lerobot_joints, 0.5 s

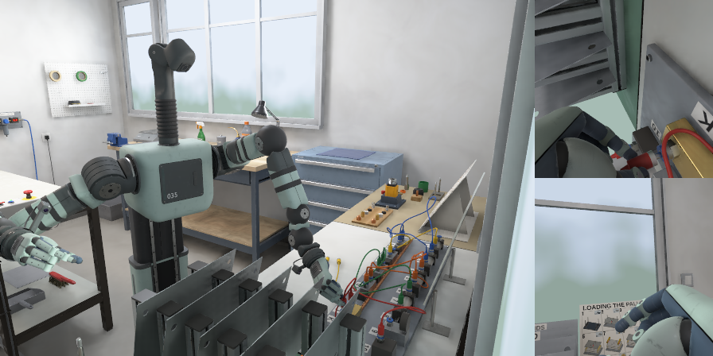R joints 148 125 59 121 38 -10 -53, 446 -389 318, 56 72 -41, 81 -38 46, 17, tips 12 19 105, 13 60 105, 5 37 62, -8 34 55. L joints 115 -8 -5 99 -12 45 -67, 625 181 81, 65 43 -62, -57 82 -2, 2, tips 13 -28 104, 13 -49 106, 5 -37 57, -8 -35 50. Torso joints 789. Base. Camera 1160 -512 632, -75 62 -25, 64 77 -1
{"right_j1.pos": 148.2, "right_j2.pos": 124.9, "right_j3.pos": 58.5, "right_j4.pos": 120.6, "right_j5.pos": 38.5, "right_j6.pos": -9.9, "right_j7.pos": -53.4, "right_grip.pos": 21, "right_thumb_x.pos": 12.3, "right_thumb_y.pos": 18.8, "right_thumb_z.pos": 104.7, "right_index_x.pos": 12.6, "right_index_y.pos": 59.8, "right_index_z.pos": 105.4, "right_middle_x.pos": 5.5, "right_middle_y.pos": 36.9, "right_middle_z.pos": 61.9, "right_ring_x.pos": -8.1, "right_ring_y.pos": 34.1, "right_ring_z.pos": 55.3, "left_j1.pos": 115.5, "left_j2.pos": -7.5, "left_j3.pos": -5.3, "left_j4.pos": 98.8, "left_j5.pos": -12.0, "left_j6.pos": 44.5, "left_j7.pos": -67.5, "left_grip.pos": 3, "left_thumb_x.pos": 13.3, "left_thumb_y.pos": -27.8, "left_thumb_z.pos": 104.3, "left_index_x.pos": 13.1, "left_index_y.pos": -48.7, "left_index_z.pos": 105.7, "left_middle_x.pos": 5.4, "left_middle_y.pos": -37.1, "left_middle_z.pos": 57.0, "left_ring_x.pos": -8.3, "left_ring_y.pos": -35.2, "left_ring_z.pos": 50.4, "t1.pos": 788.6, "forward.pos": 0.0, "left.pos": 0.0, "turn_left.pos": 0.0}

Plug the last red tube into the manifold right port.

{"right_j1.pos": 148.2, "right_j2.pos": 124.8, "right_j3.pos": 58.5, "right_j4.pos": 120.6, "right_j5.pos": 38.5, "right_j6.pos": -9.9, "right_j7.pos": -53.4, "right_grip.pos": 21, "right_thumb_x.pos": 12.2, "right_thumb_y.pos": 18.6, "right_thumb_z.pos": 104.8, "right_index_x.pos": 12.0, "right_index_y.pos": 59.9, "right_index_z.pos": 105.0, "right_middle_x.pos": 5.4, "right_middle_y.pos": 37.0, "right_middle_z.pos": 62.1, "right_ring_x.pos": -8.1, "right_ring_y.pos": 34.0, "right_ring_z.pos": 55.4, "left_j1.pos": 115.3, "left_j2.pos": -7.5, "left_j3.pos": -5.3, "left_j4.pos": 98.7, "left_j5.pos": -12.0, "left_j6.pos": 44.4, "left_j7.pos": -67.5, "left_grip.pos": 0, "left_thumb_x.pos": 17.5, "left_thumb_y.pos": -56.5, "left_thumb_z.pos": 90.4, "left_index_x.pos": 19.2, "left_index_y.pos": -19.8, "left_index_z.pos": 89.7, "left_middle_x.pos": 5.5, "left_middle_y.pos": -37.2, "left_middle_z.pos": 53.4, "left_ring_x.pos": -8.3, "left_ring_y.pos": -35.7, "left_ring_z.pos": 47.9, "t1.pos": 788.5, "forward.pos": -0.1, "left.pos": 0.2, "turn_left.pos": 0.0}
